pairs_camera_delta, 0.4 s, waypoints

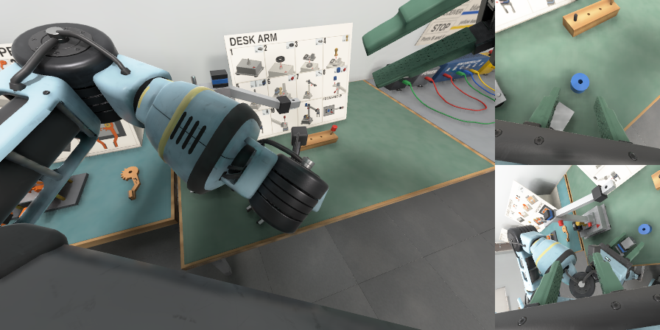R 147 -115 179, -72 23 66, 69 29 66, 46. L 111 39 395, 31 4 95, 87 38 -30, 52. Base. Head 11 52. Camera 398, 0 -62 -79

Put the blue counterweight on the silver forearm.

R: position x=+0 y=+0 z=+0 | L: position x=+21 y=+2 z=+53 rotation rx=+0.0 ry=-0.1 rz=+0.0 | head pan=-0.1 tilt=+0.0
